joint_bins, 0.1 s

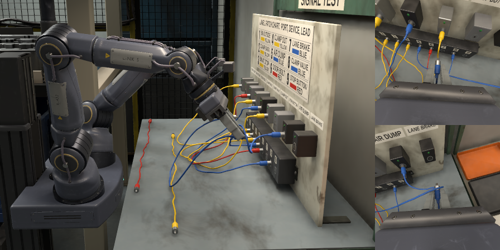R joints 4 3 -9 89 -18 44 -1, 525 -411 221, 63 -12 -77, -19 -98 0, 13. L joints -29 53 45 65 -82 87 80, 537 -128 193, 63 10 -77, 15 -99 0, 13. Torso joints 379. Base. Camera 361 -1406 532, 4 96 -28, 100 -4 0

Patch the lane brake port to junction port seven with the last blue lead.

133 135 128 122 142 128 108 1 133 133 126 136 123 118 132 1 128 128 128 128
